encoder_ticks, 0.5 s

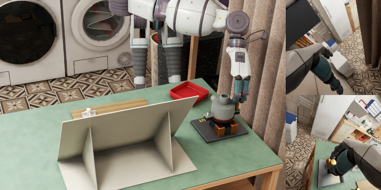R joints 97 6 -88 71 43 -80 81, 849 157 138, 0 0 -100, 98 -20 0, 17, tips 22 39 152, 34 78 154, 9 77 154. L joints 34 46 37 87 49 -95 -27, 572 776 199, 0 0 -100, -100 0 0, 119, tips 21 13 152, 30 -130 154, 6 -130 154. Torso joints 514. Camera 2231 -368 1035, -84 11 -53, 12 99 2
3155,2116,1046,2860,2538,1133,2972,17,22,39,152,34,78,154,9,77,154,2440,2573,2467,3036,2605,967,1740,119,21,13,152,30,-130,154,6,-130,154,514

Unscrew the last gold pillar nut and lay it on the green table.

3156,2172,1049,2893,2602,1300,2721,2,23,56,148,32,69,151,8,70,151,2441,2573,2466,3036,2605,967,1740,119,21,13,152,30,-130,154,6,-130,154,514
